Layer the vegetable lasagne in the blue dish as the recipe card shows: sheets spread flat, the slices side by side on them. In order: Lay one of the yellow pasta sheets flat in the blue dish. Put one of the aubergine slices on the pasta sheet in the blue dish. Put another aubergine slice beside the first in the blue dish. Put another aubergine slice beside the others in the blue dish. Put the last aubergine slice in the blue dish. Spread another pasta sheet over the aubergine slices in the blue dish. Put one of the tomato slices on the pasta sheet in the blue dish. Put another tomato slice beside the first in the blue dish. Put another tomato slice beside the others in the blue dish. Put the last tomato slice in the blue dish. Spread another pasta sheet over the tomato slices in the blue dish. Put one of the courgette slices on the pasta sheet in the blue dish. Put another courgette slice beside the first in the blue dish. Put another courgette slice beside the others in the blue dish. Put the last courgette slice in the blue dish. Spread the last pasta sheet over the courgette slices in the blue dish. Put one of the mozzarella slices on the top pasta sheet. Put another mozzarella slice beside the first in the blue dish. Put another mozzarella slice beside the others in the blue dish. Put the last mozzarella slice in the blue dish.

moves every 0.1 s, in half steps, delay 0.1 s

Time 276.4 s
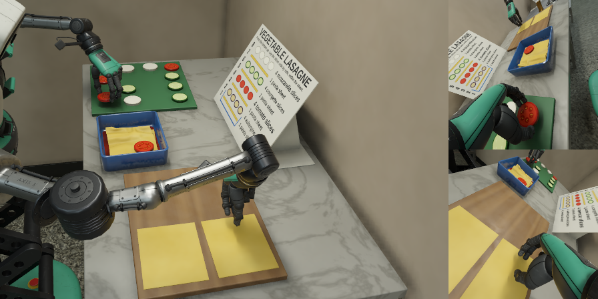C535 R520678436505598483474518595027t515526624i524568626m506568626r490541565l479539559e450639396 L419681574501600500418501557047t515485624i524423625m506424625r490460562l479461556e318637597

L509426468r500499498l500499498
L521448442
L529474421500502500500
L533490416
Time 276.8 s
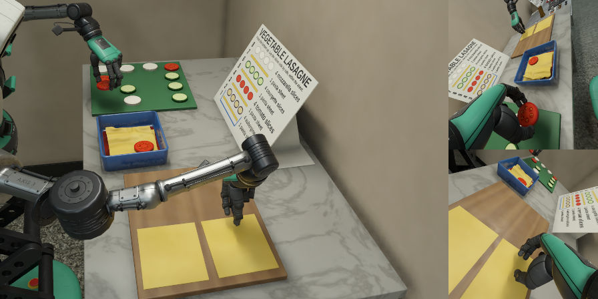C535 R520678436505598483474518595027t515526624i524568626m506568626r490541565l479539559e450639396 L422668566501600500418501557046t515485624i524423625m506424625r490459560l479460554e322637599

L531498414500502500500
L530502413500502500500
L530500413
L531500411500502500500
